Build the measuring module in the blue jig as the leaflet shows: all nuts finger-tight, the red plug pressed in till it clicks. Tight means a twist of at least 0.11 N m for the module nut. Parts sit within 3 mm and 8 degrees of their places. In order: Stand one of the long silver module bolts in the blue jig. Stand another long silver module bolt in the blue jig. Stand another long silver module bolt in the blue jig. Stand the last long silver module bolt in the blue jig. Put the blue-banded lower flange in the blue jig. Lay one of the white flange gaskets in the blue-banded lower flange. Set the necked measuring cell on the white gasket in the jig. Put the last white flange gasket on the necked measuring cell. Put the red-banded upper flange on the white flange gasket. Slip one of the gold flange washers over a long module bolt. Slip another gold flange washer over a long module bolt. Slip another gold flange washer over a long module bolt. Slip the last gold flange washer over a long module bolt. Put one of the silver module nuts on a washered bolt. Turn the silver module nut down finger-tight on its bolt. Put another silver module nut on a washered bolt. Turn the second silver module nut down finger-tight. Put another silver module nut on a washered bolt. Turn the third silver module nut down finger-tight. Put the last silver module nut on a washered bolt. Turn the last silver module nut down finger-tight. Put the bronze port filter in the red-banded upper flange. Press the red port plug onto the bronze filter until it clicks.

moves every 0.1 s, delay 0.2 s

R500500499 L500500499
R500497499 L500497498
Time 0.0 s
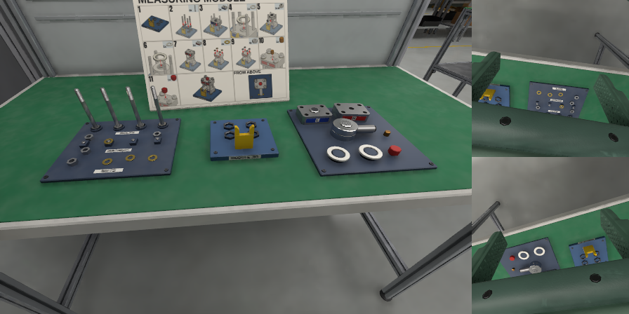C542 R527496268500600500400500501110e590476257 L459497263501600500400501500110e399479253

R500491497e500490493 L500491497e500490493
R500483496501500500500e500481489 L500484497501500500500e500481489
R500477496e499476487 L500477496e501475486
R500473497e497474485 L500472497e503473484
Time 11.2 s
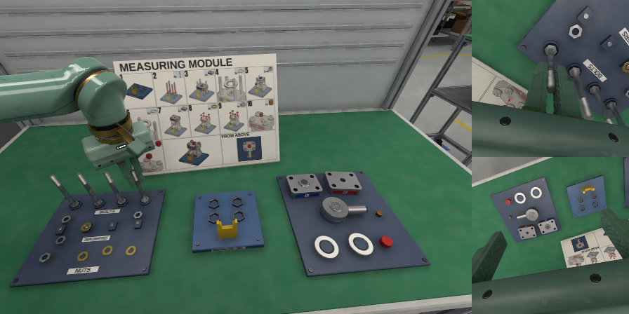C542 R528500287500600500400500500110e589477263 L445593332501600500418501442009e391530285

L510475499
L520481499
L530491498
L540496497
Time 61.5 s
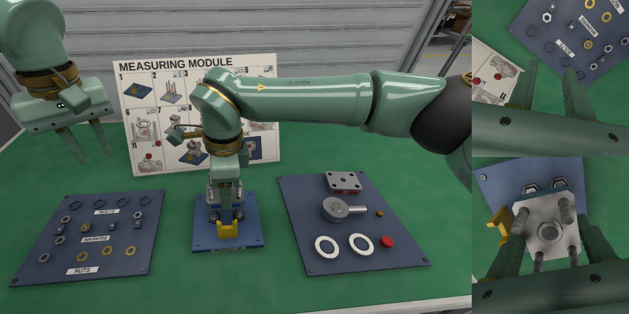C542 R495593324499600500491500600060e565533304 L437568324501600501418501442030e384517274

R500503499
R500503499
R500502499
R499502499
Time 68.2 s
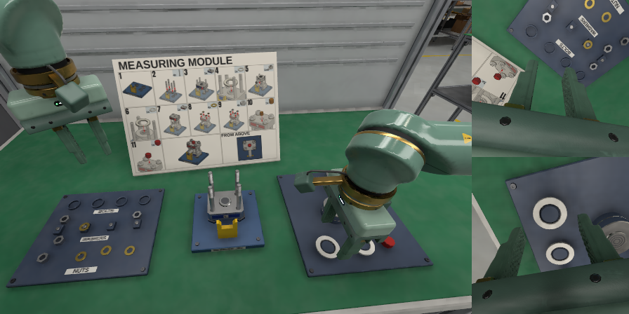C542 R547597301500600500492500600062e616534282 L436566325501600501418501443030e383516275

hold
hold
R500504500500500500503
R500509500500500500494
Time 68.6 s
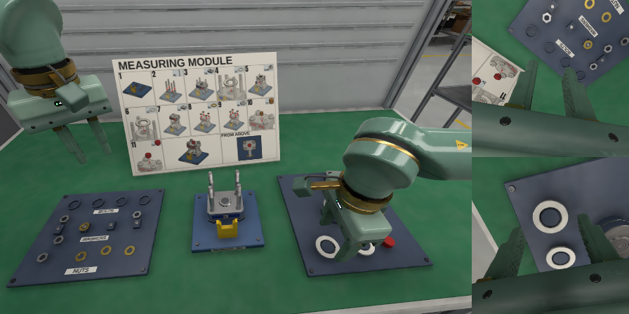C542 R548599300500600500491500600062e618536282 L438567322501600501419501442030e386517273

R501512500
R501514500
R500513499
R500509499
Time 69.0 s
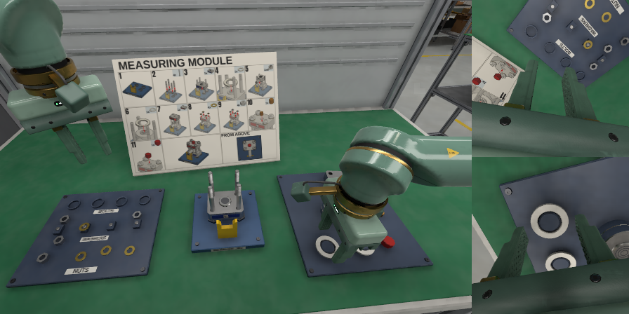C542 R546603302500600500492500600056e616537282 L436566325501600501418501443030e383516275

R500504499
R500501500500500501503
hold
R500499499500500500495
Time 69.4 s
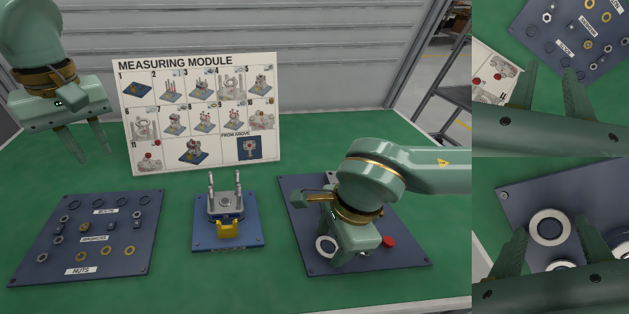C542 R546606301500600500492500600056e615539282 L436566325501600501418501443030e383516275

R500499499
hold
hold
R500500500501500500486
hold
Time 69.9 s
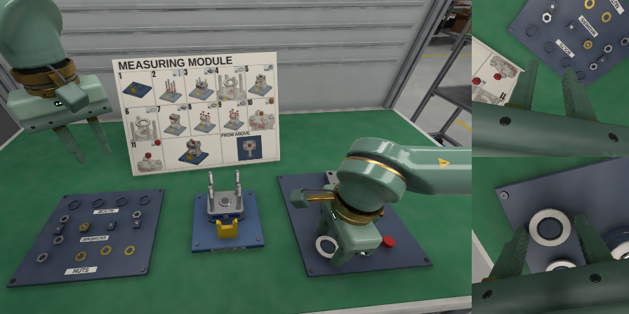C542 R548607301500600500491500600054e618540282 L438567322501600501419501442030e386517273

R500500499500500500500
hold
R500500500500500500495
hold
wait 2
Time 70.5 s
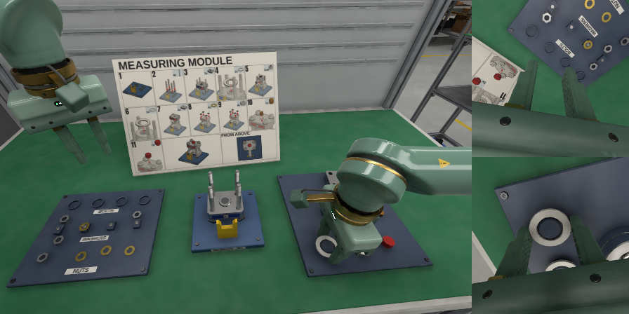C542 R548607301500600500491500600045e618540282 L438567322501600501419501442030e386517273

hold
R500494499
R500488499
R499480499
R499474499
R499466500
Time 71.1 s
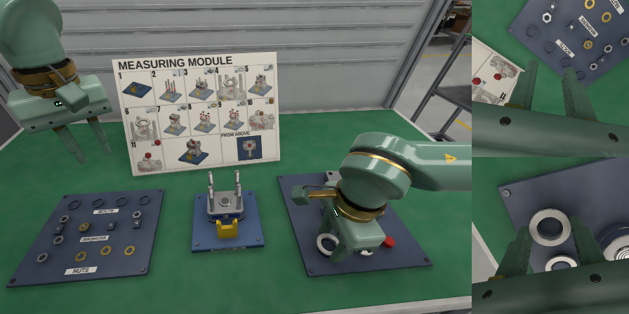C542 R546603301500600500492500600045e616538282 L436566325501600501418501443030e383516275

R499461501
R496458502
R490458504
R478466509
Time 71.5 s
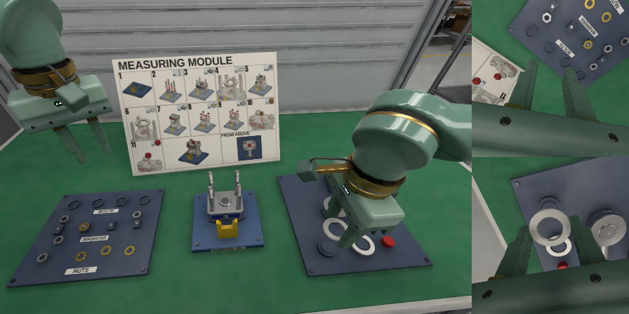C542 R546588302499600501492499600045e616531281 L436566325501600501418501443030e383516275

R467476513
R461485516
R458492518
R456496518
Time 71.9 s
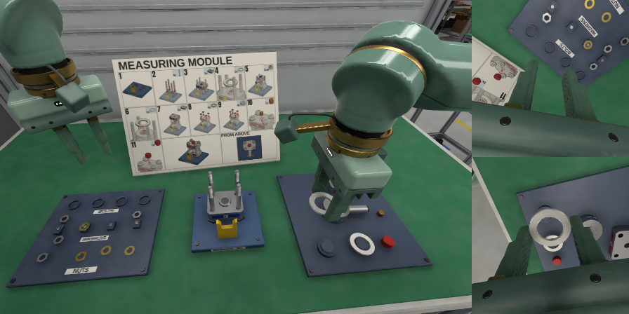C542 R537575305500600500491500600045e610523287 L438567323501600501419501442030e386517273

R455497518
R456497519
R458497519
R461498517
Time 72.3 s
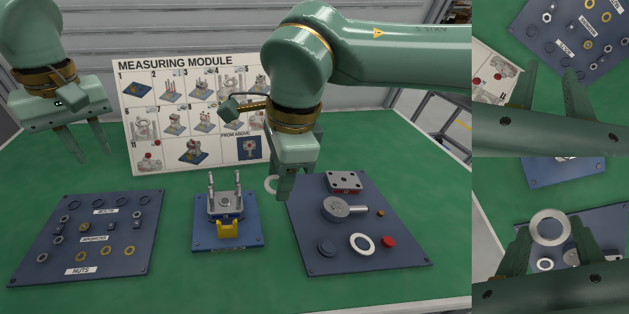C542 R516572314500600500492500600045e589520296 L436566325501600501418501443030e383516275

R466500515
R472501513
R478503510
R485509507
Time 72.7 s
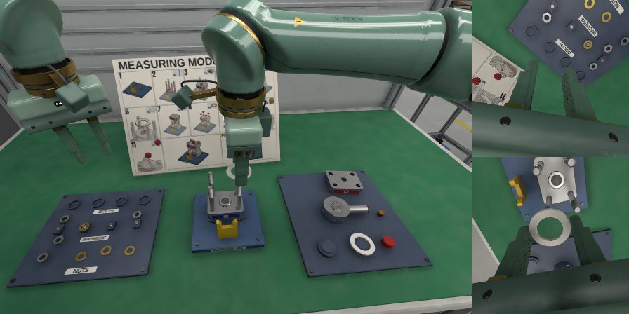C542 R501572321500600500492500600045e572519301 L436566325501600501418501443030e383516275

R490516505
R495522502
R499525500
R501526499
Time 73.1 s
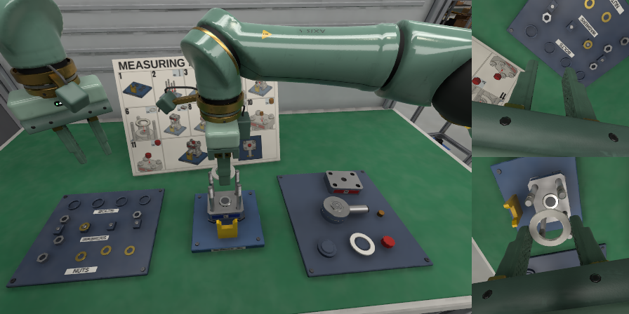C542 R496577323500600500491500600045e566522302 L438567322501600501419501442030e386517273

R501526499
R500525499
R500523499
R500518499
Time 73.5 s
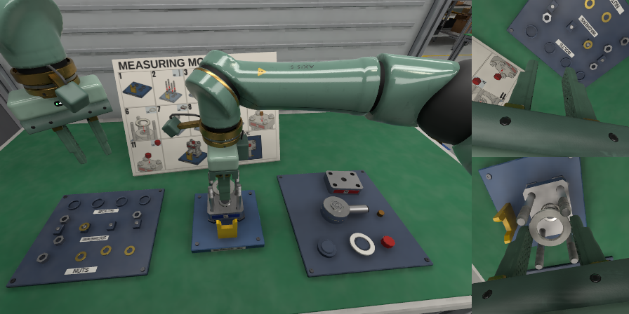C542 R496589323500600500491500600045e566528303 L438567322501600501419501442030e386517273

R500511499
R500505499
hold
R500500500
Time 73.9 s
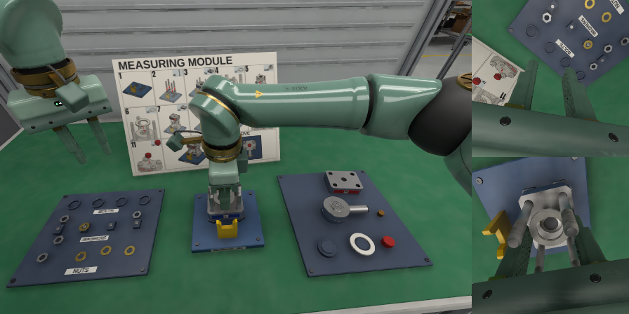C542 R494595324500600500492500600045e564532304 L436566325501600501418501443030e383516275

hold
hold
R501501500
R501502500
R501504500
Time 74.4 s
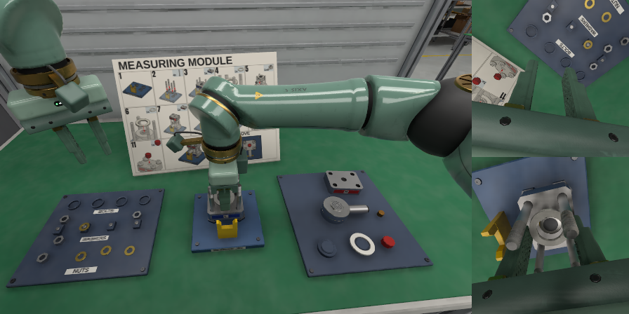C542 R494595324500600500492500600045e564533304 L436566325501600501418501443030e383516275

R500504500
R500503500
R500502500
R500502500
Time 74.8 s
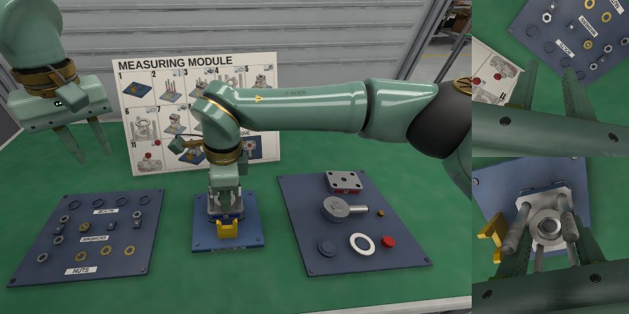C542 R494597324500600500492500600045e564534304 L436566325501600501418501443030e383516275

R500502499
R500501499
R501501499
R501501500
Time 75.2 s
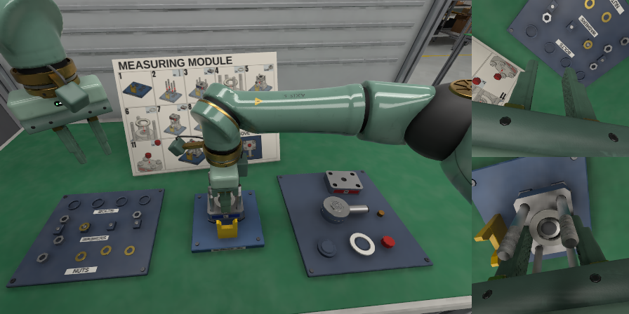C542 R494598325500600500492500600045e564534304 L436566325501600501418501443030e383516275

R500501500
R500501500
hold
R500500500
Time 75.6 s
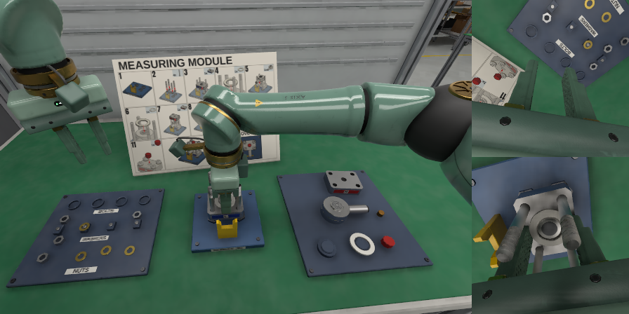C542 R496599323500600500491500600045e566536304 L438567322501600501419501442030e386517273

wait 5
R500500500500500500514
R500500500500500500508
hold
hold
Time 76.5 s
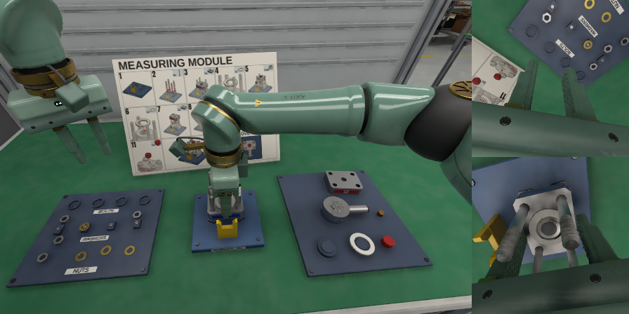C542 R496599323500600500491500600059e566535304 L438567322501600501419501442030e386517273

hold
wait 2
R500494499
R500487499
R500479500
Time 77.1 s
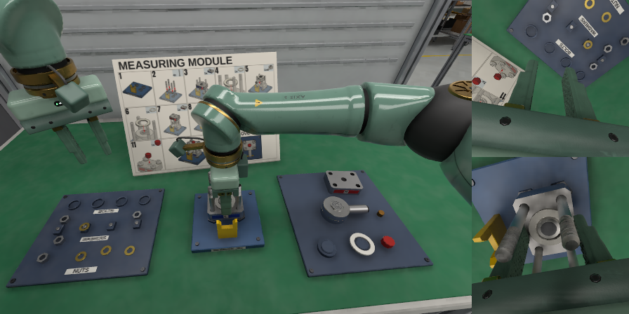C542 R496599323500600500491500600053e566535304 L438567322501600501419501442030e386517273

R500473500
R501467500
R502464499
R501466499
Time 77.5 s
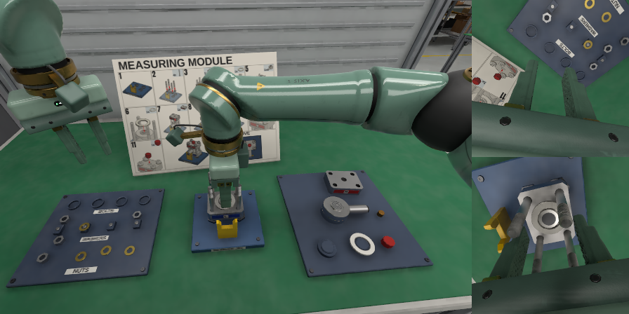C542 R495591325500600500492500600053e564530304 L436566325501600501418501443030e383516275

R501471499500500500504
R506477499
R514484499
R522491499
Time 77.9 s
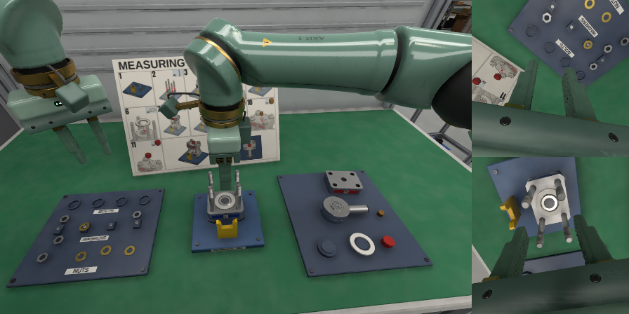C542 R497577323500600500491500600057e566522302 L438567322501600501419501442030e386517273

R527497499
R534501498500501500500
R540502497500501499505
R545502498499501499500
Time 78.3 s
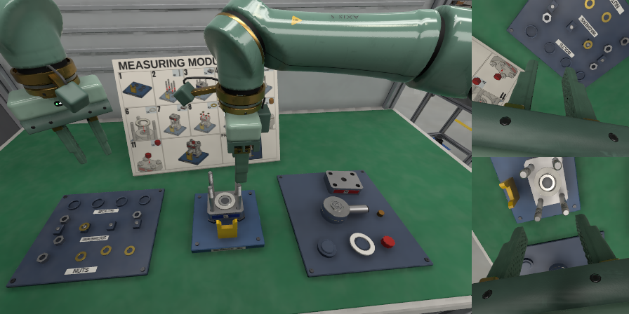C542 R505573323499600500491500600057e575519300 L438567322501600501419501442030e386517273

R548503499499501500503
R550503498500502500500
R550502497500502499503
R549501497
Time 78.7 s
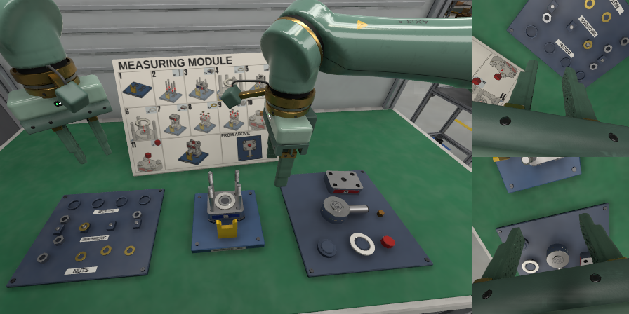C542 R524574323499600500492500600065e592519296 L438567322501600501419502442030e386517273

R548503498499501499503
R547509499
R542518499500501500500
R528528499
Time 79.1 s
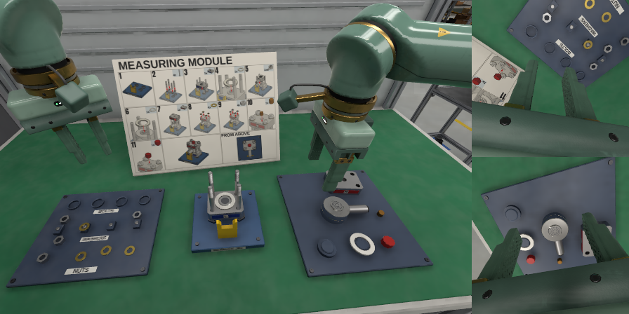C542 R545575322499600500494500600071e609521286 L438567322501600501419502442030e386517273

R514535500
R504535500
R501529500
R501521500
